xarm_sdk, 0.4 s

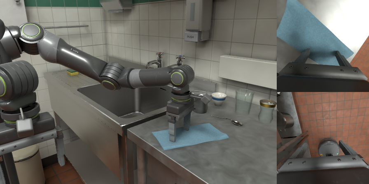R 593 94 992, 0 0 -100, 0 -100 0, 110. L 584 569 914, 0 0 -100, 24 -97 0, 88. Camera 1058 48 1307, -77 55 -32, 59 80 -3
right.set_servo_cartesian([592.5, 93.6, 992.1, 179.9, 0.1, 0.0])
right.set_gripper_position(850)
left.set_servo_cartesian([584.3, 569.4, 914.1, -179.9, -0.3, 14.0])
left.set_gripper_position(679)

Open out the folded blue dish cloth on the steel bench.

right.set_servo_cartesian([592.5, 93.9, 992.1, 179.9, 0.1, 0.0])
left.set_servo_cartesian([564.3, 592.1, 911.6, -180.0, 0.2, -4.1])
